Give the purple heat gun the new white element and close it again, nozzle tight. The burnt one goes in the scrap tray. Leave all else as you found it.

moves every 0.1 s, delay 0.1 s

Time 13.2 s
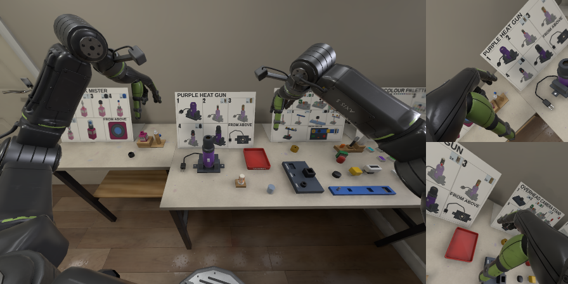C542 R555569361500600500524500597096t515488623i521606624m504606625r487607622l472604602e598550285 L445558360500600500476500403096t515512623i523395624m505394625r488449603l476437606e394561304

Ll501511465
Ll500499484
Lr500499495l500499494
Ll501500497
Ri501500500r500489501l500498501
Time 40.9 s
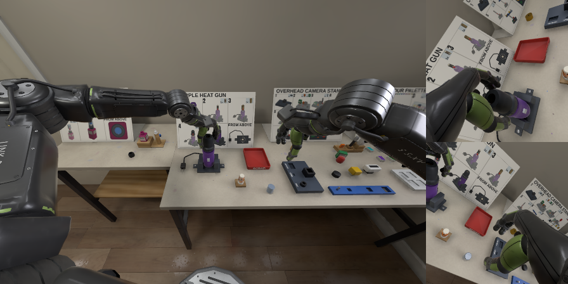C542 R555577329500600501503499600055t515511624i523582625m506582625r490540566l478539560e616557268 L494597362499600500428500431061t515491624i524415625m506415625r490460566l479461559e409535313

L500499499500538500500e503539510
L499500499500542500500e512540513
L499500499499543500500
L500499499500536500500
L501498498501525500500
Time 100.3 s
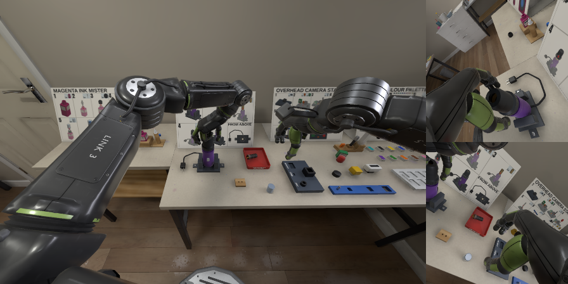C542 R554577330500600500502500600056t515511624i524582625m507582625r490541566l479539559e617541264 L494596362500600500599500515061t514492624i523415625m506415625r490460566l478461560e460536321

L498499499500502500500
L498499499500503500500t500488500i500512500m500512500
L499499499500506500500t500490500i500507500m500510500
L499499500500514499500t500502500i500499500m500499500
L500499500500523499500t500490498i500505499m500504498r500500499l501500499
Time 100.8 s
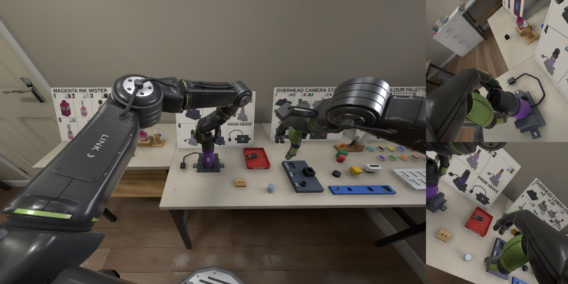C542 R555577330500600500502500600056t515511624i524582625m507582625r490541566l479539559e617541264 L494596362500600500600500503038t516481625i524427626m506428626r490460566l478461560e458534321

L500500500501535500500t501478494i499511497m500510496r500500497l501500497e481486498
L499500499501545500500t502469490i498517496m500515494
L499499499500550500500t503471491r500500497l501500497
L499499500500551500500t503470491i498518496m499517495r500500497l501500497e462488495
L500499500500551500500
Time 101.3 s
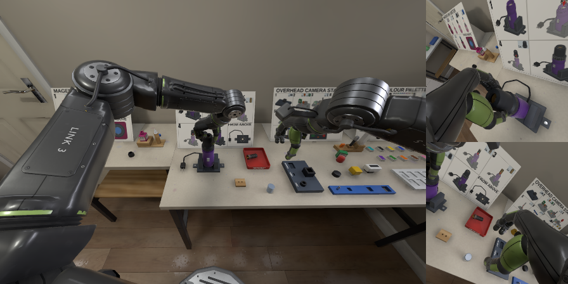C541 R555577330500600500502500600056t515511624i524582625m507582625r490541566l479539559e617541264 L494596363500600500577500436035t515478624i523427625m506428625r490460562l479461556e446529320

L500499499500551500500t504469490r500500497l500500498
L500499499500551500500r500499497l500500498e454502491
L500500499500551500500
L501500498500551500500
L501500498500550499500r500499498l500499499e463513490
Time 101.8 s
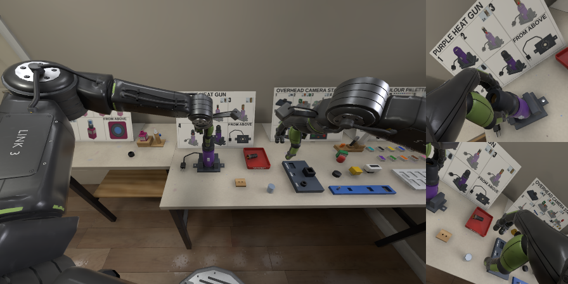C542 R555577330500600500502500600056t515511624i524582625m507582625r490541566l479539559e618541264 L494596363499600500492500400035t515478624i523428625m505429625r490459558l479461553e423527316

L501500498499545499500
L501500498500540500500
L501500498500538500500r500499499l500499499
L501500498500537500500
L501499498499537500500e496529505
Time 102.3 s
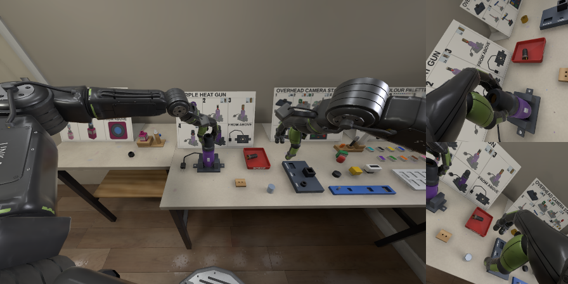C542 R555577330500600500502500600056t515511624i524582625m507582625r490541566l479539559e618541263 L494596363500600501423500436035t515478624i523428625m505429625r490458557l478459551e409535312

L501499498499539500500e502540509
L501500498500542500500e511541512
L501500497500542500500
L501499497500536500500
L501499497500526500500
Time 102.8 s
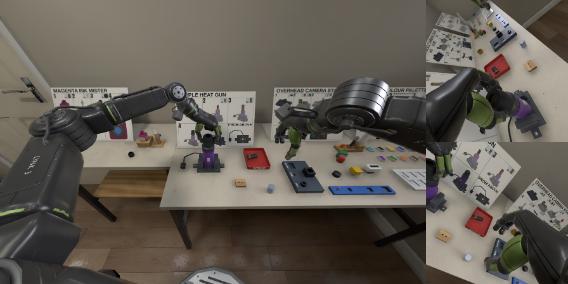C542 R555577330500600500502500600056t515511624i524582625m507582625r490541566l479539559e618541263 L494597363500600500400500503035t515479624i523428625m505430625r490458556l478459551e412552317

L500499497500513500500
hold
L500499497500501501500
hold
hold
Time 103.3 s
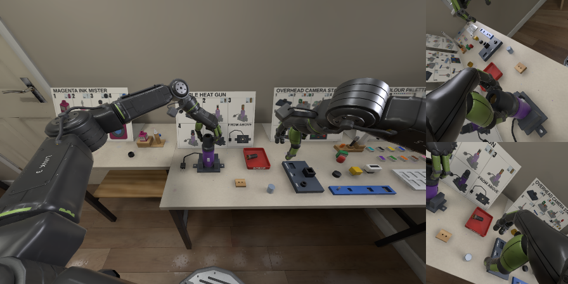C542 R555577330500600500502500600056t515511624i524582625m507582625r490541566l479539559e618541263 L494597363501600500402501521035t514479624i523428625m505430625r490458556l478459551e417554319

L500499497500498501500t503479495i499511498m501510497
L500498497500496501500t501495499i500503499m500502499
L500498497500495501500t500501500i500498500m500499500
L500498498500493501500t501503500i500496500m499497500
L500499498500486500500t501506500i500493500m500494500r500500501l500500501
